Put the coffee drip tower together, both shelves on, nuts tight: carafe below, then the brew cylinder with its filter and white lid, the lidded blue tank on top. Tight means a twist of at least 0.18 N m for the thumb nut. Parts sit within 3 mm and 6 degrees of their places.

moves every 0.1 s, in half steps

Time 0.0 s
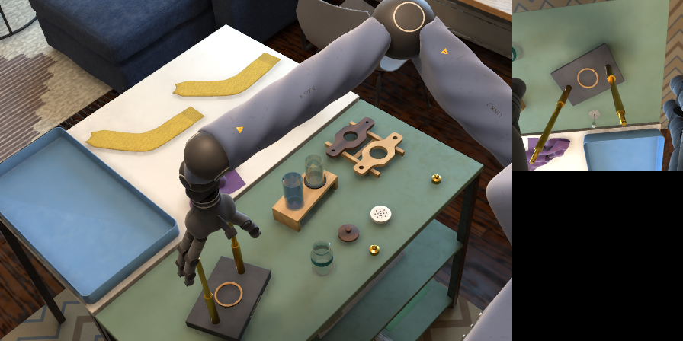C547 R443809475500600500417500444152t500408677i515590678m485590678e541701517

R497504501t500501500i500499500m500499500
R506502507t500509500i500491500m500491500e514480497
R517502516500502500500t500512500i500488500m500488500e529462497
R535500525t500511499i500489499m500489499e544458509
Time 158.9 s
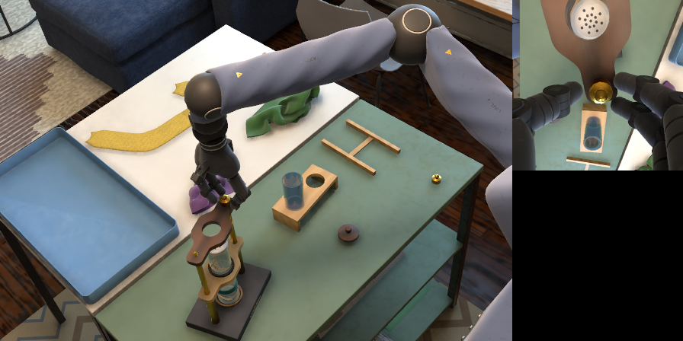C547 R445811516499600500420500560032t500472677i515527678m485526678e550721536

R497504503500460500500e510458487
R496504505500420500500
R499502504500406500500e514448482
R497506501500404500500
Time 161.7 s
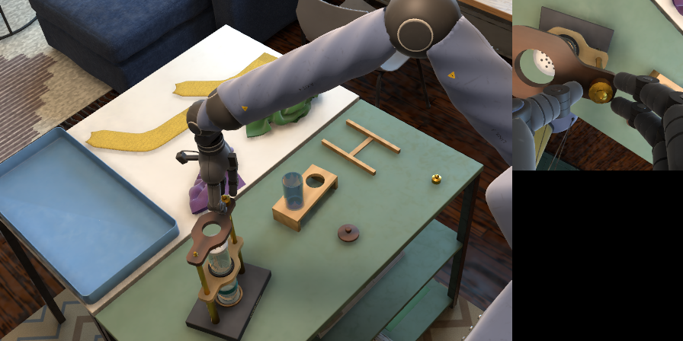C547 R445812516501600501509499600032t500472677i515527678m485527678e543675486

R499504502499412502500e514482486
R499502504499448502500
hold
R497504501
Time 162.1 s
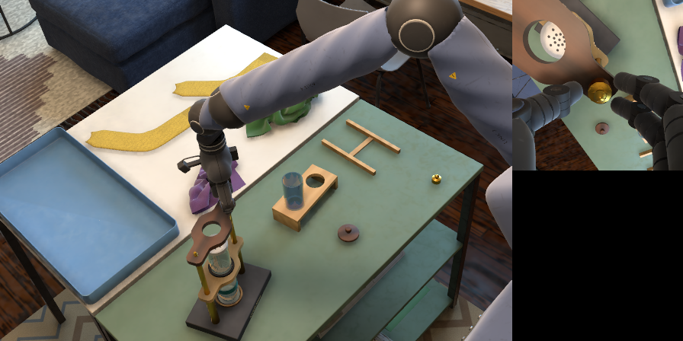C547 R445811516499600500476499597032t500472677i515527678m485527678e544674485

hold
hold
Rt500501500i500499500m500499500
Rt500505500i500495500m500495500
hold
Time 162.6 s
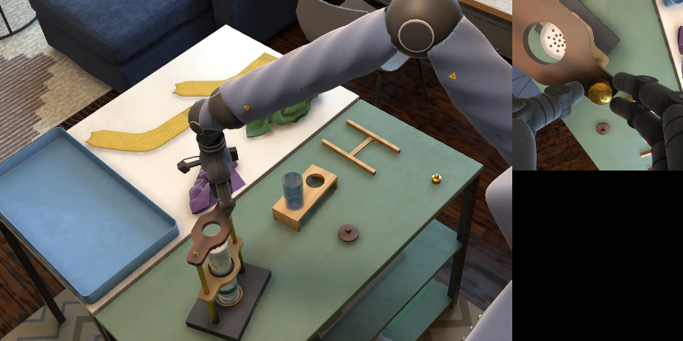C547 R444812516499600500477499597027t500474677i515524678m485524678e544674485

Rt500505500i500495500m500495500
Rt500505500i500495500m500494500
Rt500505500i500495500m500495500
Rt500505500i500495500m500498500
Rt500500499i500498500m500500499
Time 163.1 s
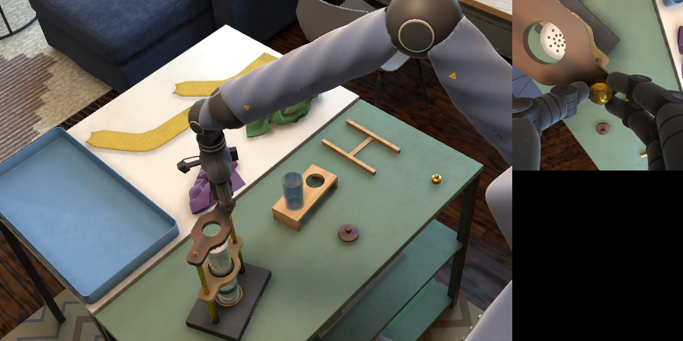C547 R445812516499600500477499597017t500479677i515519679m485520679e544674485

Rt500506498i500496499m500494498
Rt500510496i500493497m500490497
Rt500511496
Ri500493497
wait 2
R497502501500506500500
R497504501500526500500
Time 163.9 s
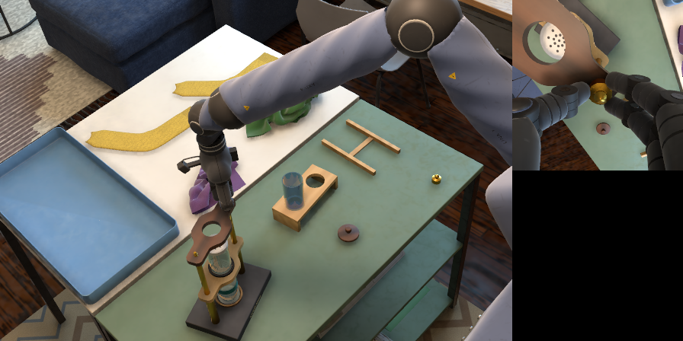C547 R445812516499600501478499598015t500481676i515518678m485519678e544674485

R496504500498546499500
R495504502498556499500
R495506502500558500500t500511496i500492497m500490497
R496506500500558500500t500512495i500491497m500489496
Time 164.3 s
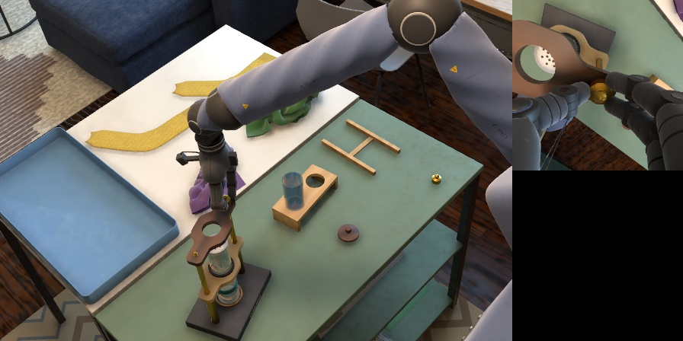C547 R444812516500600500517500599015t500481676i515518678m485519678e545676491

R496506500500556500500t500514495i500490497m500488496
R495506502500556500500
R495506502500556500500
R495506502500556500500t500513495
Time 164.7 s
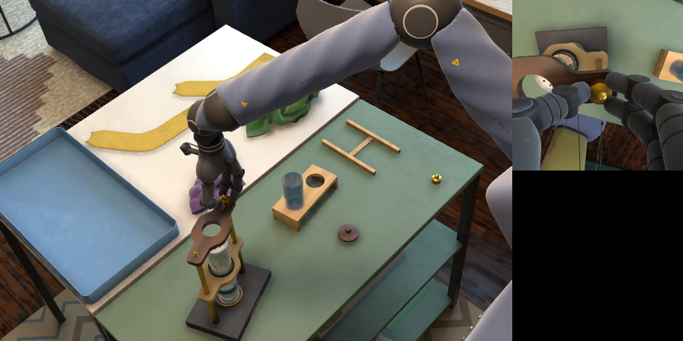C547 R444812516499600500556500583014t500481676i515517678m485518678e547679497

R495506502501556498500
R495506502499558497500
R495506502500558500500
R497504503500556500500
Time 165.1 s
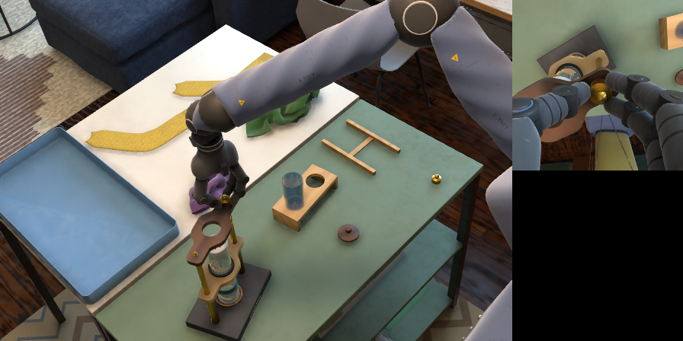C547 R444812516500600500586500551014t500481676i515518678m485518678e547682502

R497506503500556500500
R495506502500558500500
R497504503500558500500
R497506503500556500500
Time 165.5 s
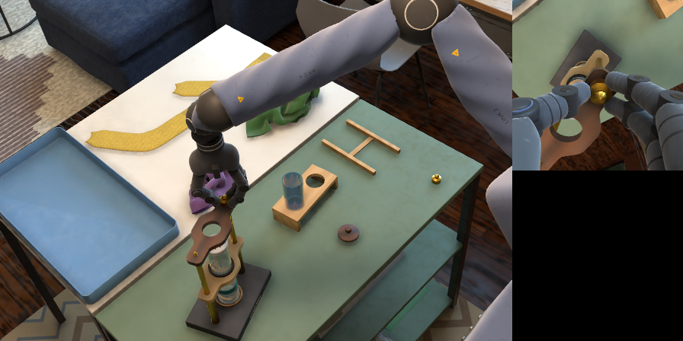C547 R443812516500600500599500511014t500481676i515517678m485518678e548686508

R497506503500556500500
R497504503500556500500
R497506503500556500500
R497506503500556500500
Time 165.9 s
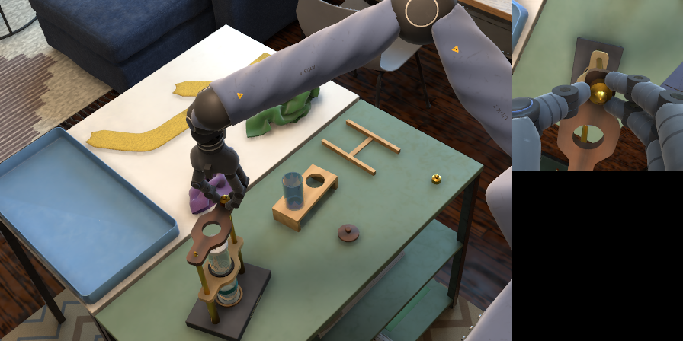C547 R443812517500600500595500469014t500481676i515517678m485518678e549691514

R497504503499558497500
R497504503499558497500
R497506503500556500500
R497506501500556500500
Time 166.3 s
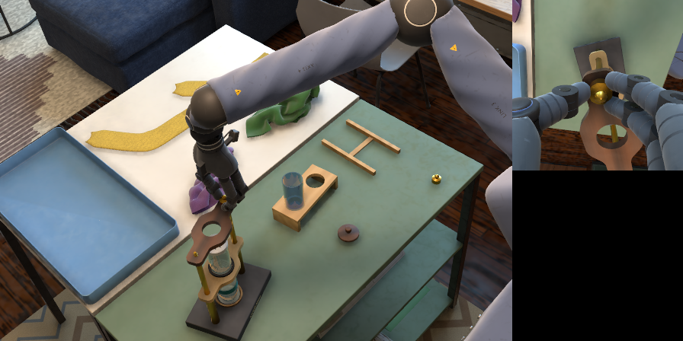C547 R443812517500600500573500432014t500481676i515518678m485518678e549695519

R497506503500556500500
R497506503500556500500
R497504501500556500500
R497506501501556498500
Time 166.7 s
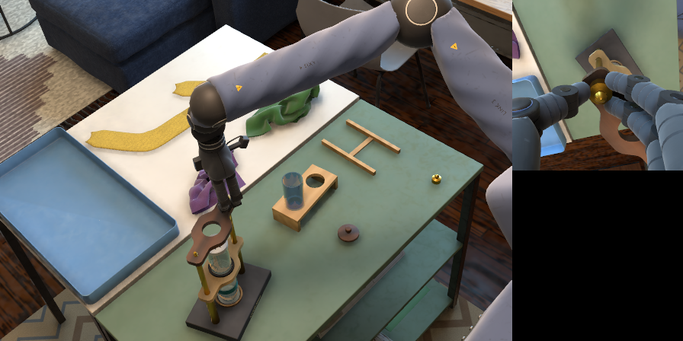C547 R444812517499600500538500408014t500481676i515517678m485518678e550700523

R497506501501558498500
R497506501500558500500
R497506501500556500500
R497504501500556500500
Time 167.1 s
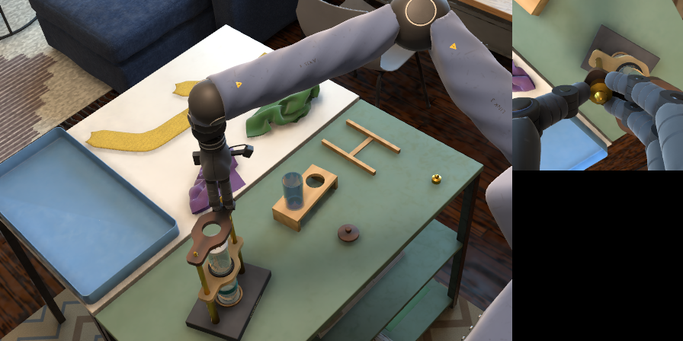C547 R444812517500600500496500400014t500481676i515517678m485518678e550705527

R497506501500556500500
R497506501500556500500
R497504501499556497500
R497506501499558497500
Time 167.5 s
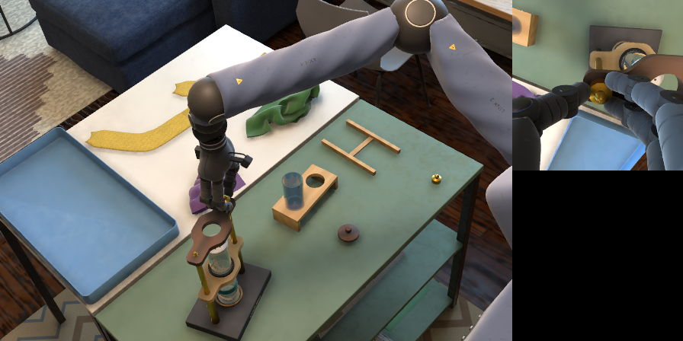C547 R444812517500600500455499411014t500481676i515518678m485518678e550710530

R497506501500558500500
R497504501500556500500
R497506501500556500500
R497506501501556498500
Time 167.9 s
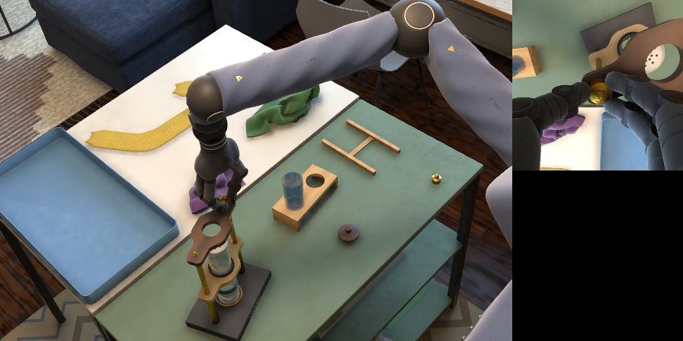C547 R445812517499600500422499438014t500481676i515518678m485518678e551715533

R497506501501556498500
R496506500500556500500
R496506500500558500500
R497506501500558500500
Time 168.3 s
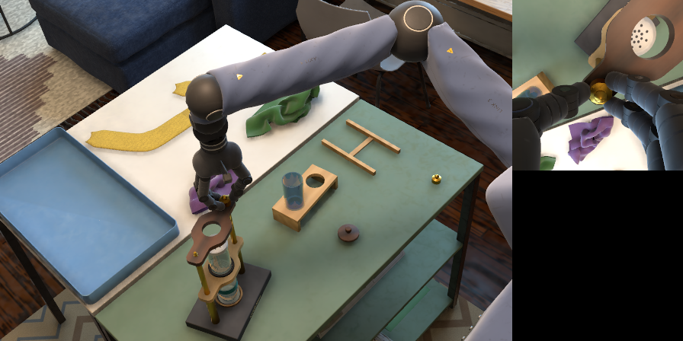C547 R445812517499600500403499477014t500481676i515518678m485518678e550719535

R496506500501556498500
R496504500501556498500
R496506500500558500500
R496506500500558500500
